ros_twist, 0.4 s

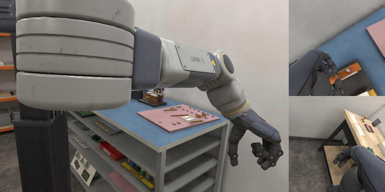R 492 -239 175, 1 0 -100, 100 0 1, 49, tips 15 14 125, 24 79 126, 6 78 125, -10 40 66, -21 40 60. L 327 789 81, -13 -25 -96, -68 -68 27, 7, tips 18 -31 107, 19 -60 107, 6 -45 63, -10 -43 56, -22 -41 51. Base. Camera 251 -658 428, -2 97 -25, 100 3 4

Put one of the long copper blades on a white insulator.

right_twist: {linear: {x: 0.000, y: 0.000, z: 0.000}, angular: {x: 0.00, y: 0.00, z: 0.00}}
right_gripper: {position: 0.049}
right_thumb: {thumb_x: 0.000, thumb_y: 0.000, thumb_z: 0.000}
right_index: {index_x: 0.000, index_y: 0.000, index_z: 0.000}
right_middle: {middle_x: 0.000, middle_y: 0.000, middle_z: 0.000}
right_ring: {ring_x: 0.000, ring_y: 0.000, ring_z: 0.000}
right_little: {little_x: 0.000, little_y: 0.000, little_z: 0.000}
left_twist: {linear: {x: -0.002, y: -0.001, z: 0.016}, angular: {x: 0.00, y: 0.00, z: 0.00}}
left_gripper: {position: 0.013}
left_thumb: {thumb_x: -0.003, thumb_y: 0.001, thumb_z: -0.002}
left_index: {index_x: -0.005, index_y: -0.010, index_z: 0.000}
left_middle: {middle_x: 0.000, middle_y: 0.001, middle_z: 0.021}
left_ring: {ring_x: 0.001, ring_y: 0.004, ring_z: 0.018}
left_little: {little_x: 0.001, little_y: 0.004, little_z: 0.014}
cmd_vel: {linear: {x: 0.000, y: 0.000}, angular: {z: 0.000}}
